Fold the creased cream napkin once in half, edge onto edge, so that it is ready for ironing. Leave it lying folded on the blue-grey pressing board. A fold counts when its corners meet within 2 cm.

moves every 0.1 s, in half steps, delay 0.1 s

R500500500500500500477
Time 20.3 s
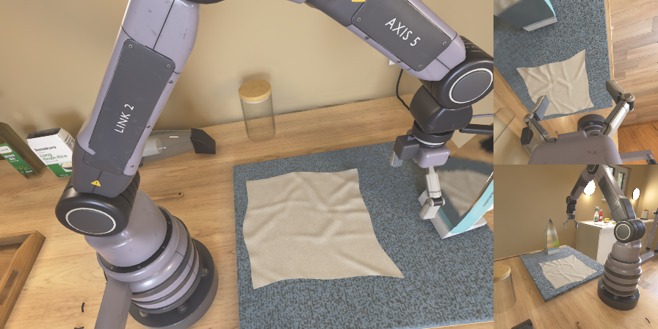C545 R552597320499600500506500400092

R502522494500502500500
R510556485500506500460
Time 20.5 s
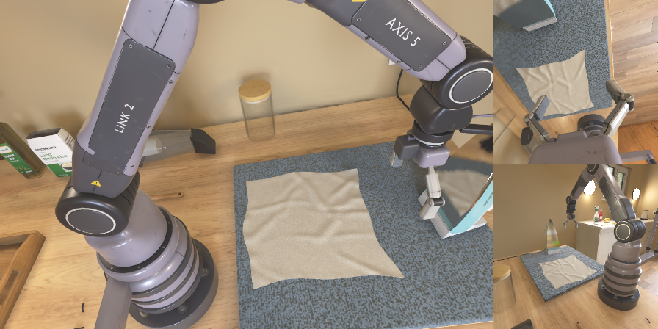C545 R552597320499600500506500400090

R512582479500510500460
R512592479500510500460
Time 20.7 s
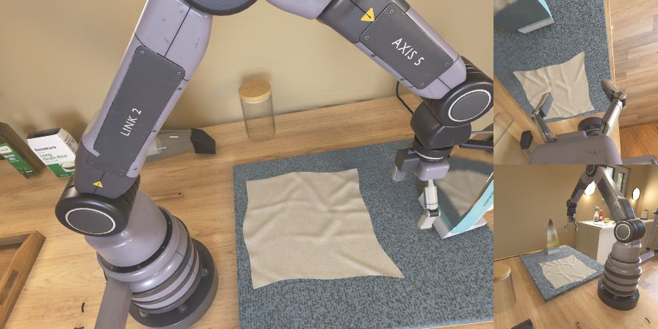C545 R553604318499600500503500400077

R511594481500510500460
R511594481501510498460
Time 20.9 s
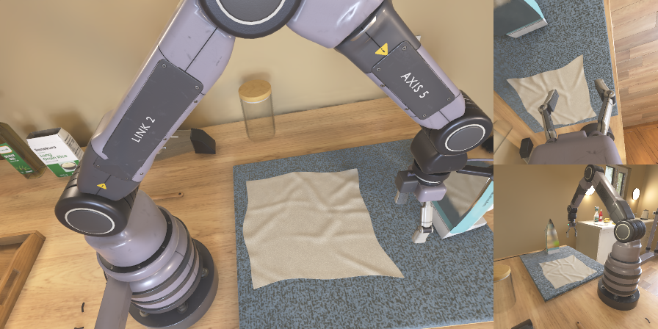C545 R554616316499600500498500400054

R511594483500510497464
R509594486498512499500
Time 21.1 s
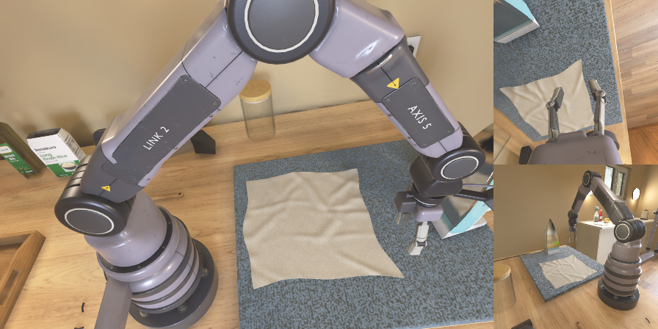C545 R555624314499600500496500400040

R506590490500510500500
R505582491501510498500
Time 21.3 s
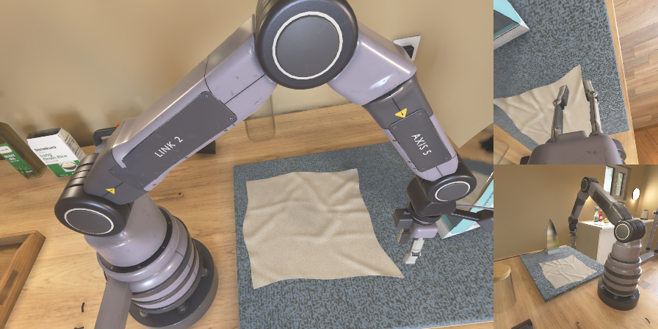C545 R556634313499600500491500400022

R502558494
R501526498
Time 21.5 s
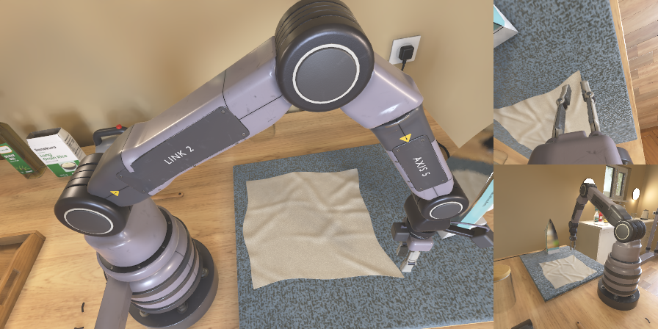C545 R557643312500600500488500401018

hold
hold
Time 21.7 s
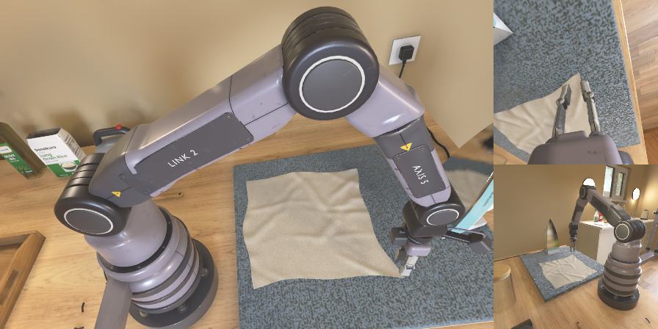C545 R557644312500600500488500401018

R500500500
hold
R497504500
R487516503500502500500
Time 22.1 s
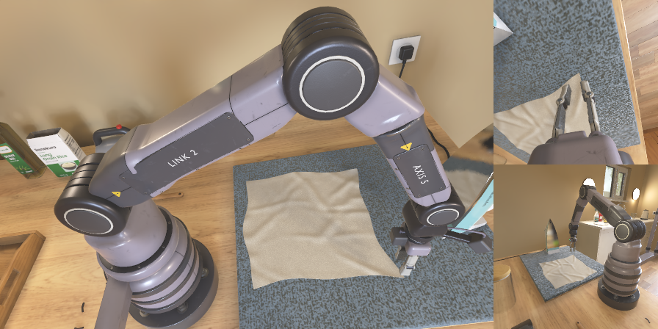C545 R557644312500600500488500401018

R479530506500504500500
R482536506500506500500
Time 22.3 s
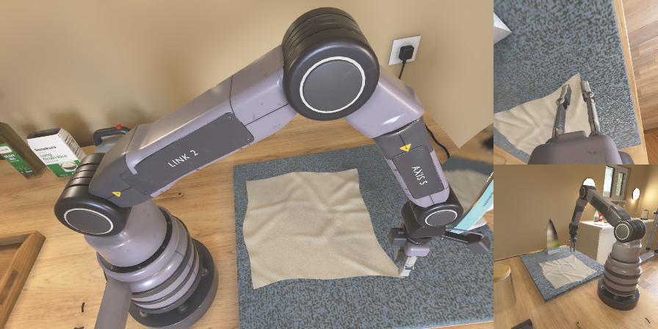C545 R556645312500600500488500401018

R490534502
R494530501
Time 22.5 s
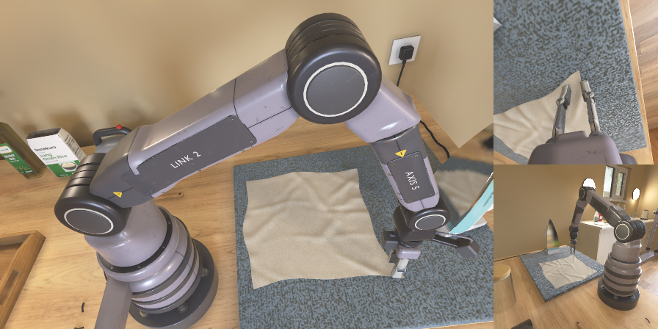C545 R554649313500600500486500401018

R497524500
R500514500
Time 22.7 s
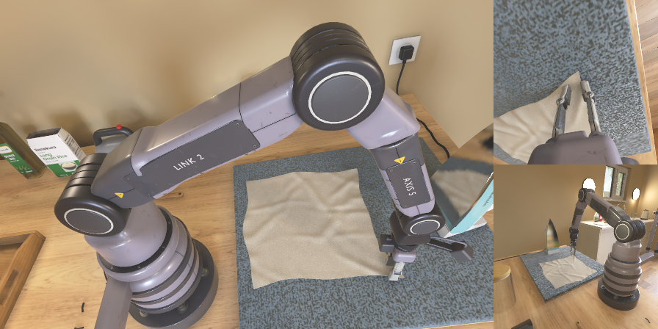C545 R553652313500600500485500401018

hold
hold
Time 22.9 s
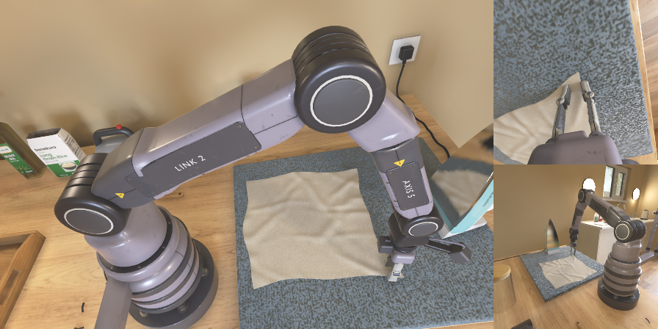C545 R553652313500600500485500401018

R500506503499502502491
R502504507499502502491
R502504510500500500491
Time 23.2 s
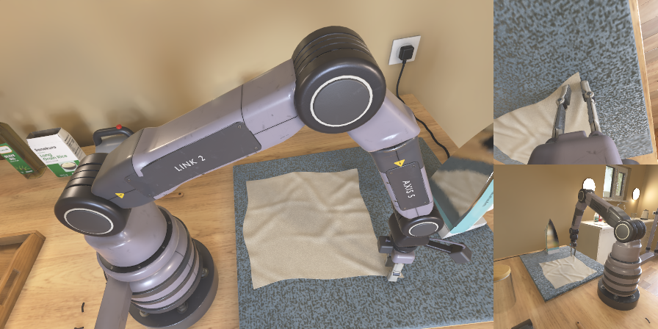C545 R553652313500600500485500401018

R502504510500500500493
R501504508500500500500
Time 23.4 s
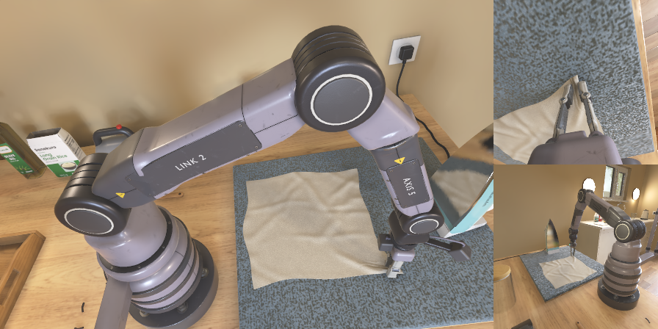C545 R553652314500600500485500401007

hold
hold
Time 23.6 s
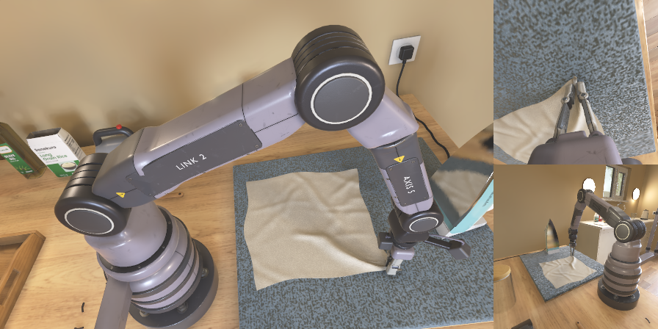C545 R554652315500600500485500401004

hold
R499480507500496500500
R499454517500490500500
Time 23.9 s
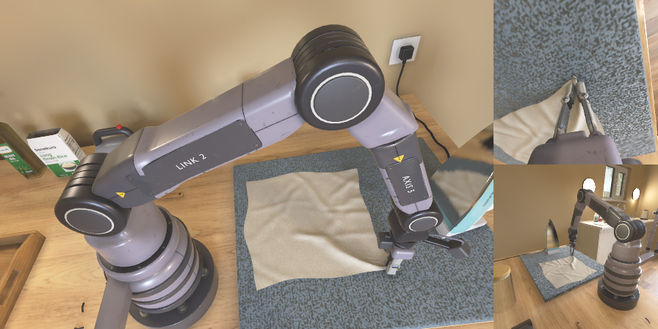C545 R554652315500600500485500401004

R499436538500488500495
R498436558500488500500
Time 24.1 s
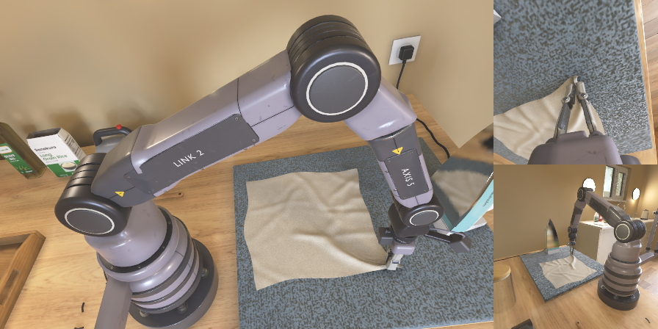C545 R553648316500600500488500401003

R498444574500488500500
R496456583500488500500
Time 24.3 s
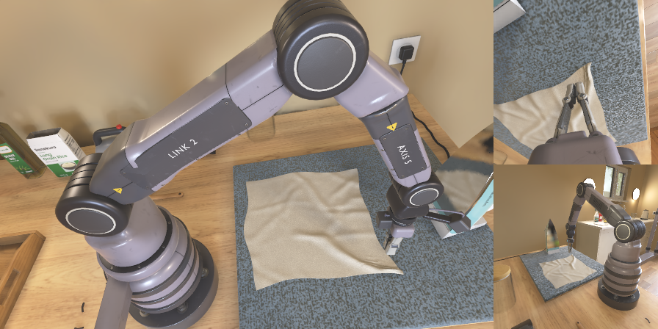C545 R553641322500600500492500400000

R497468588502488501500
R496482570502492501500
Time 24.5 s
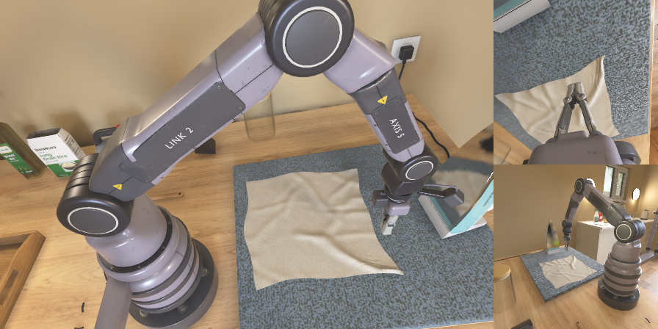C545 R553637331500600500496500400000

R499492536
hold
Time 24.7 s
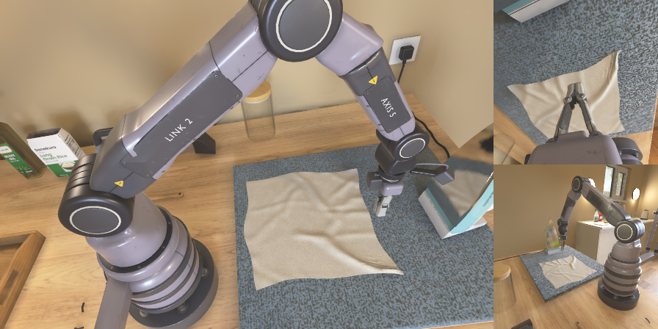C545 R553634339500600500500500400000

hold
R499506457500504500520
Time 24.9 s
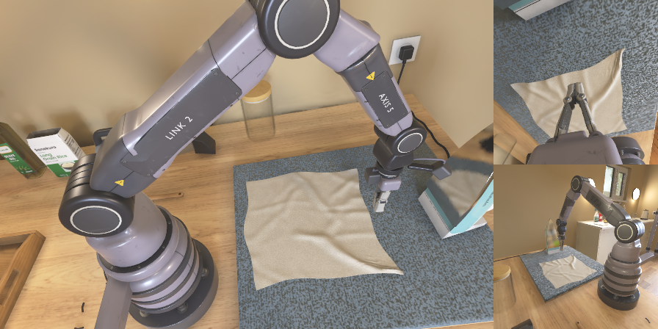C545 R553634340500600500500500400000

R500512416500506500500
R499524398500510500500
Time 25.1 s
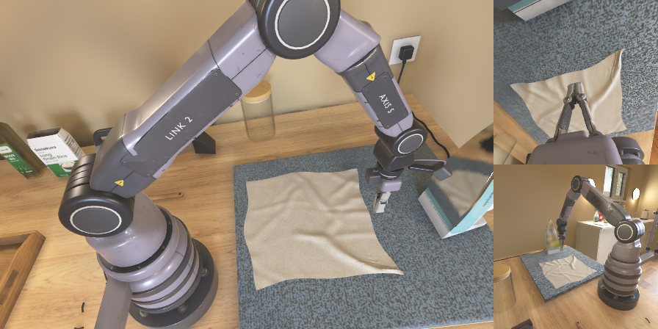C545 R553635334500600500498500400000

R500536403500510500500
R499550423500512500500
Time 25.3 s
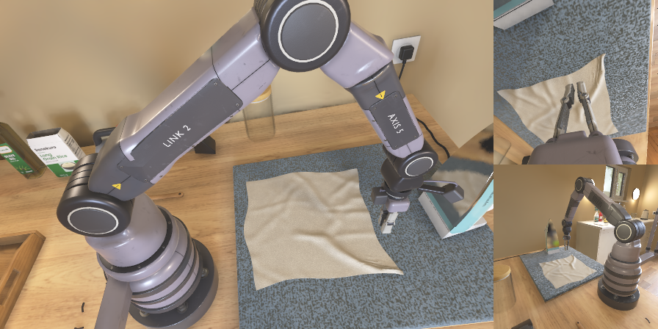C545 R553637327500600500496500400010

R499556445498510499500
R499554470498508499500
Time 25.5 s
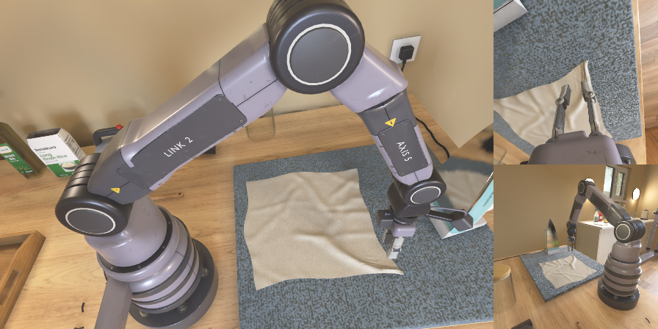C545 R552641318500600501492501400020

R500544487500506500500
R500534497500504500500
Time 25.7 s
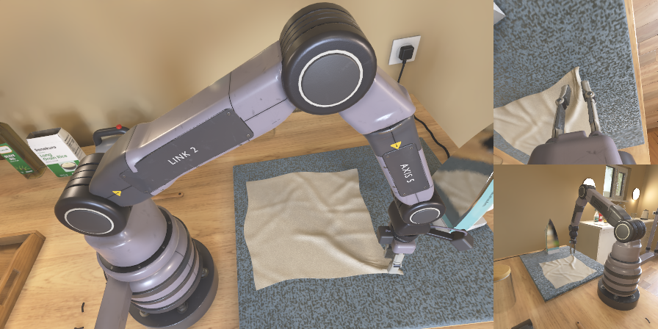C545 R552647314500600500489500401020

R500526500500502500490
R500514503
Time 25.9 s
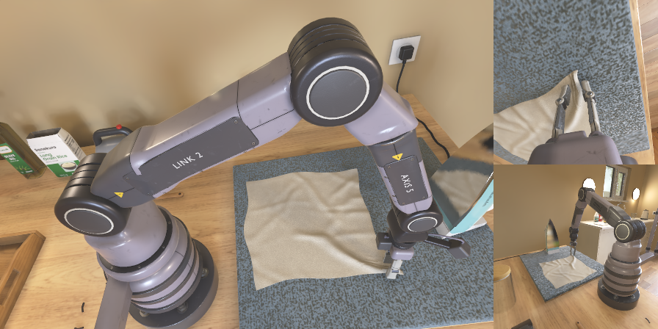C545 R552651314500600500487500401020

R502504507500500500481
R501504508
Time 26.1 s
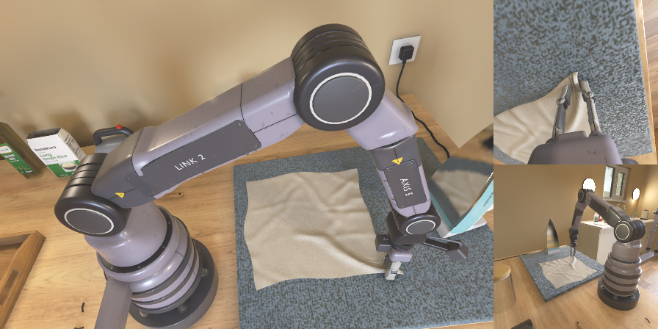C545 R552652314500600500487500401015

R499504510
R499504507
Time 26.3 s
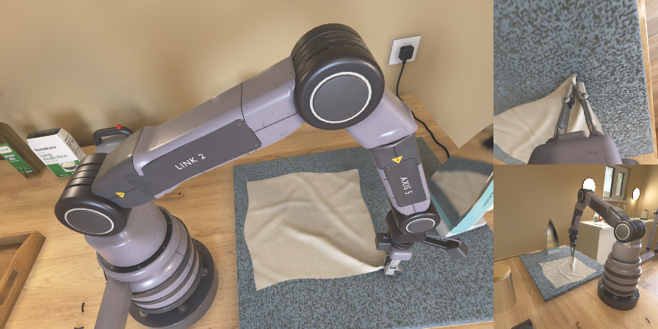C545 R553652315500600500487500401002

hold
hold
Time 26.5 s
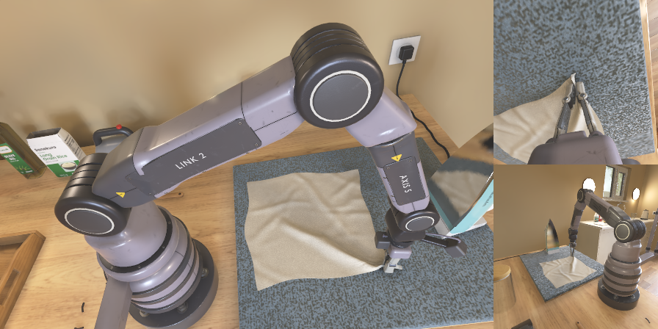C545 R553652315500600500487500401002

R499478510500496500500
R499454520500492500500
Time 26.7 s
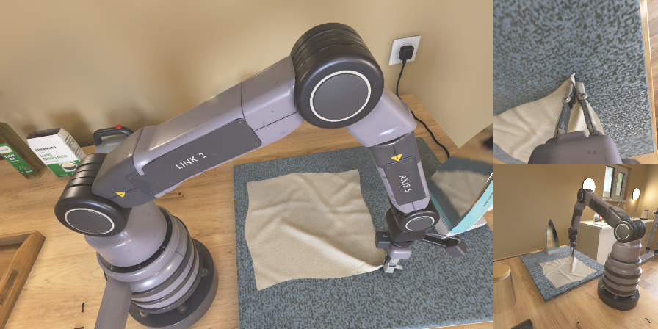C545 R553652315500600500487500401002

R499438538500488500500
R498436556500488500500
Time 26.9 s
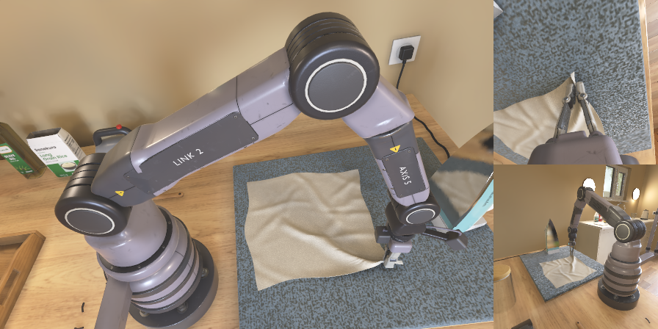C545 R553646318500600500490500400002

R498444571500488500500
R496456580500490500500
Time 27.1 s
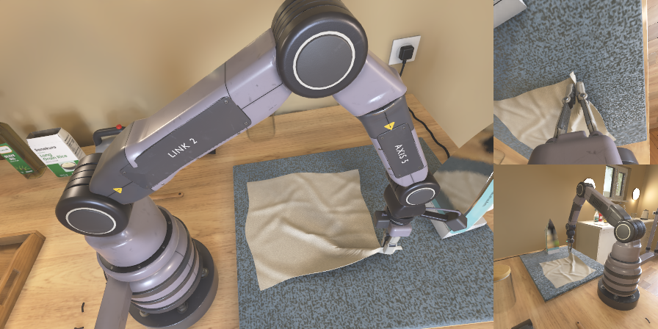C545 R552641323500600500494500400002

R495468587500490500500
R497476591500490500500
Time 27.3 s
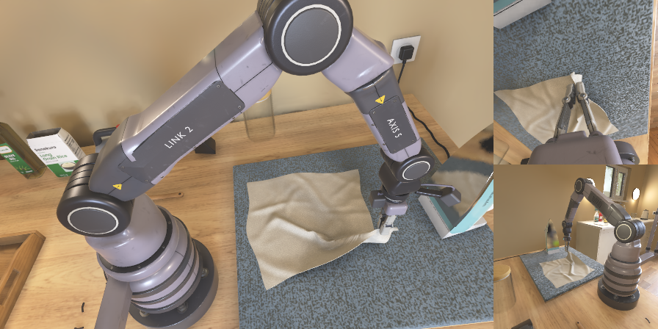C545 R552636333500600500498500400002

R498486592500490500500
R497496591502492501500
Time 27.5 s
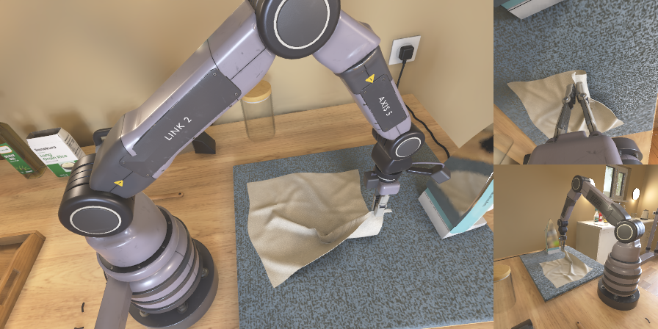C545 R552634340500600500501500400002

R495506593502492501500
R495512593500490500500
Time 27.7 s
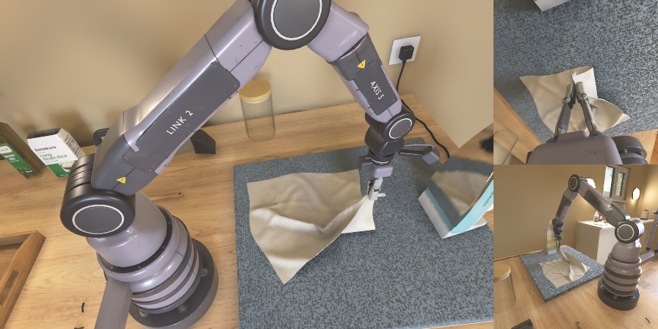C545 R551633352500600500505500400002

R497520588500490500500
R497524578500492500500
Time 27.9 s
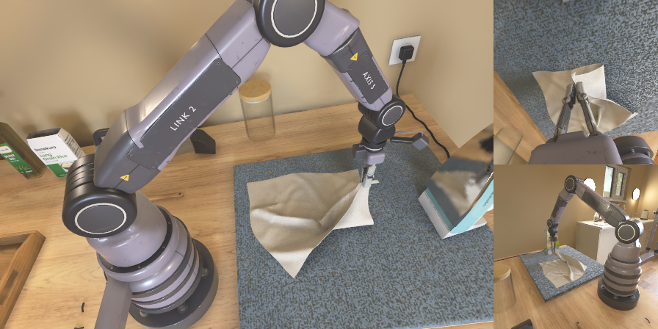C545 R551634360500600500508500400002

R499518548
R500508518501498498500
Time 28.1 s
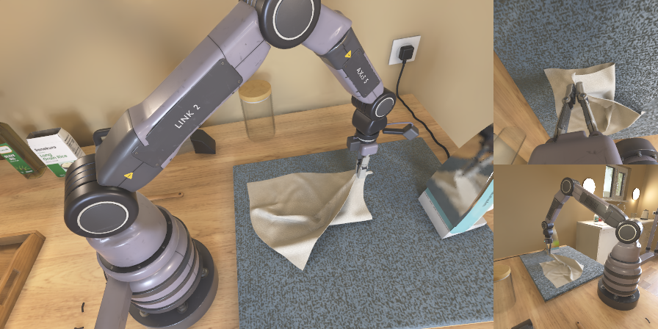C545 R550637368500600499511499401002

hold
hold
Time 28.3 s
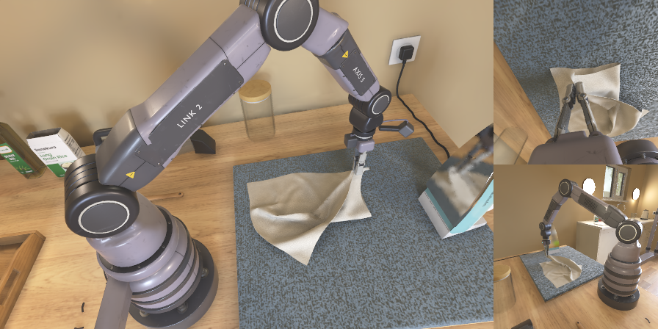C545 R550638371500600500511500401002

hold
hold
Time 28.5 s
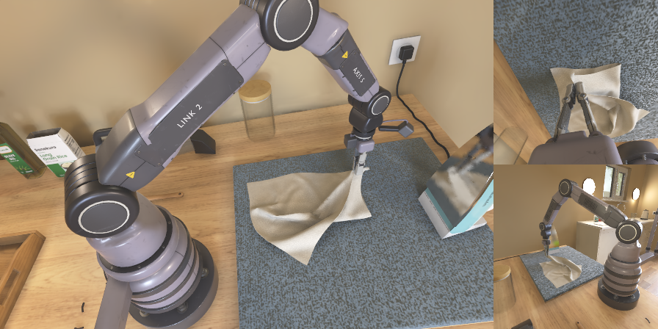C545 R551638370500600500511500401002

hold
R500516521500496500500
R501532543500494500500
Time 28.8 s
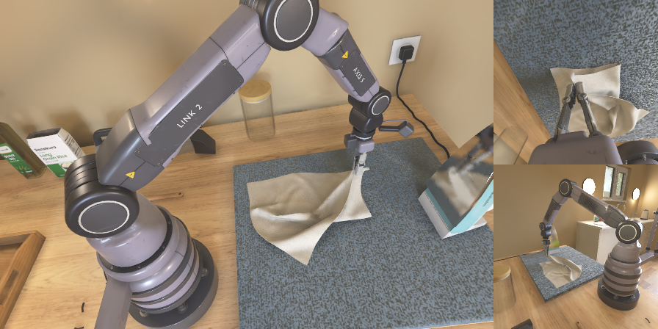C545 R551639372500600500512500401002

R501544545500494500500
R502546535500494500500
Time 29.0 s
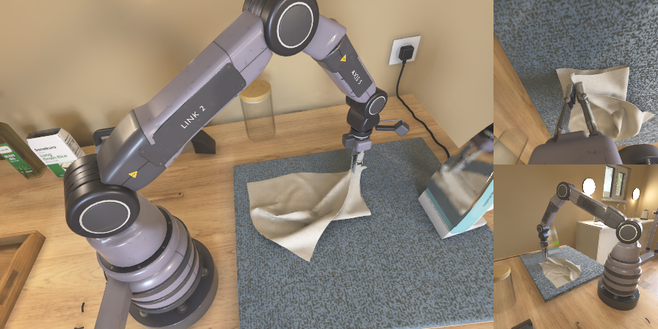C545 R551643377500600500514500401002

R500544521500494500500
R498536512500494500516
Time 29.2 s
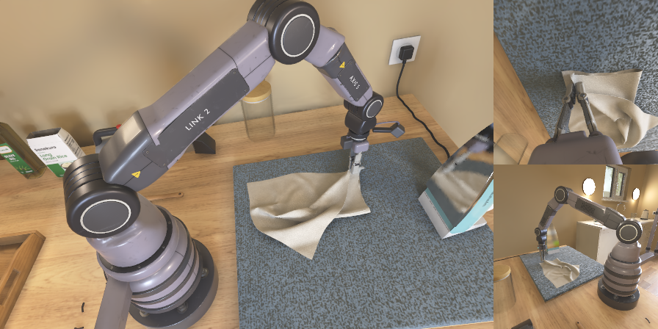C545 R551647379500600500516500401002

R499522504
hold
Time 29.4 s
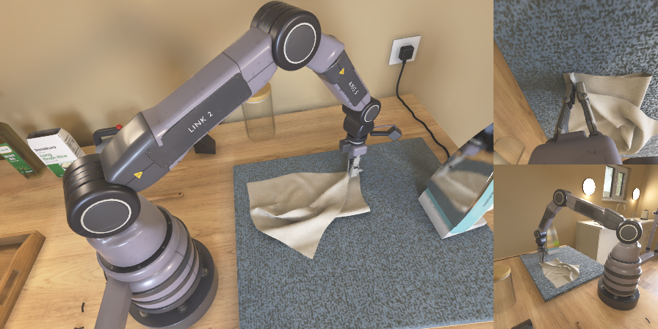C545 R551651380500600500518500402006

hold
hold
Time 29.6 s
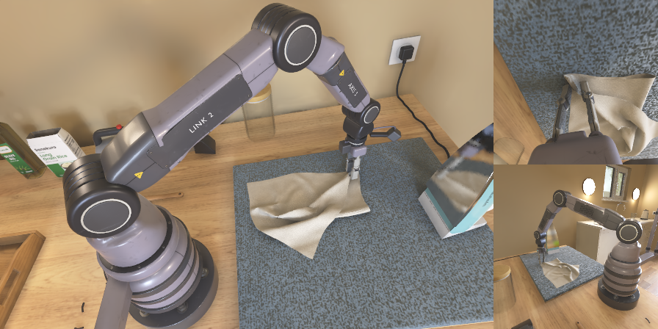C545 R551651380500600500518500402018

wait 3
R490476494500486500500
R474454484500472500500
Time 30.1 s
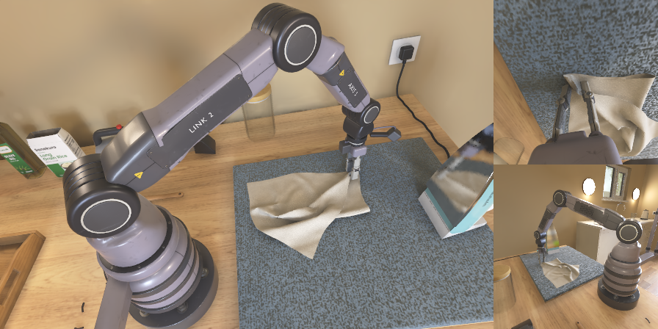C545 R550651380500600500519500402018

R457446461500466500500
R444456440500466500500
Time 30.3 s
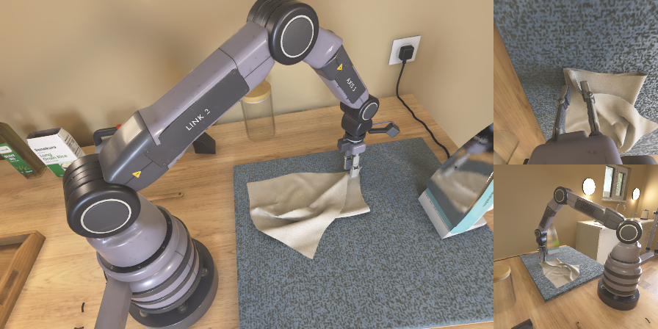C545 R547645378500600500530500405018

R435468425500468500500
R435476419500472500500
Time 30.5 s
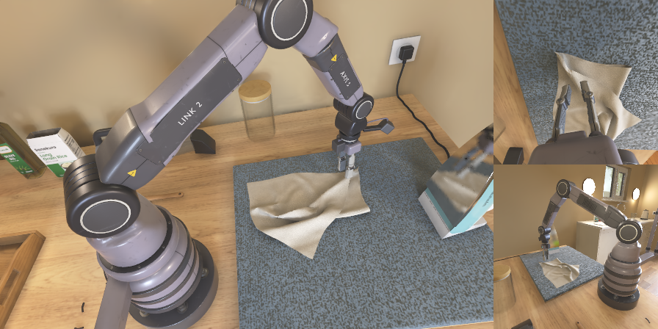C545 R543642372500600500539500408018

R436484415499474502500
R436488415499476502500
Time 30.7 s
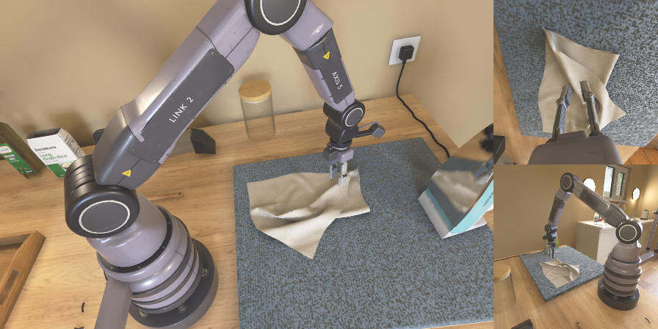C545 R534639362500600501550500414018

R436494415498476499500
R437498413498476499500
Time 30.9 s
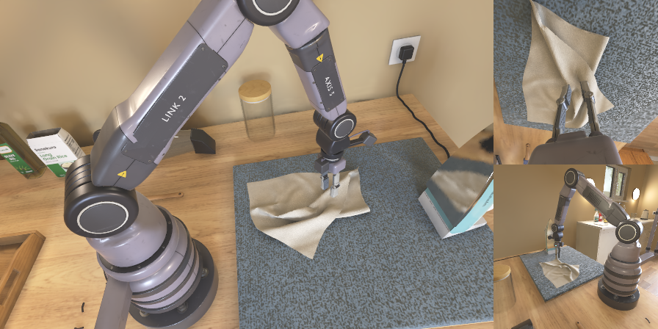C545 R529638355500600500556500417018

R435504412499474502500
R436510415499472502500
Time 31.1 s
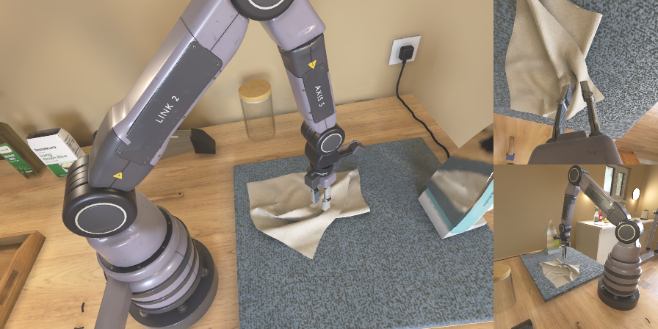C545 R523638346501600500563500422018

R442516423500470500500
R450520435500472500500
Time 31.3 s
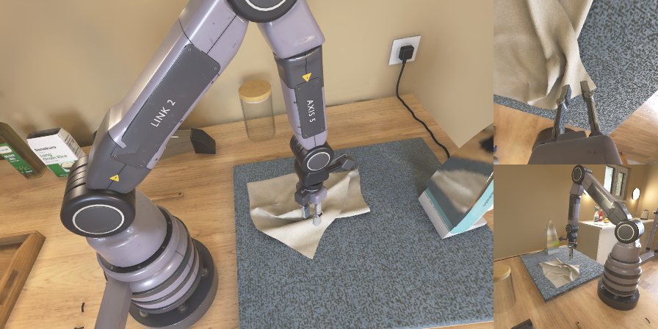C545 R516639337500600500570500429018

R471514460500482500500
R489506485
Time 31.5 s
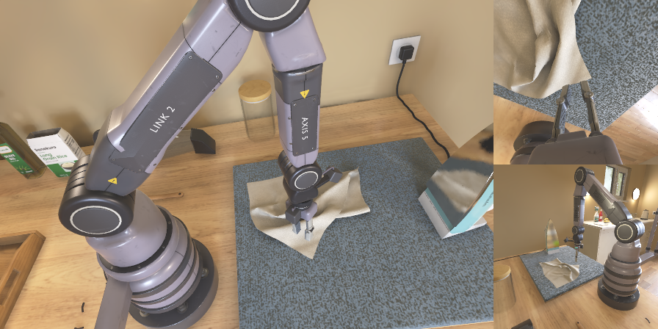C545 R510641330500600500577500436018

R498500499
hold
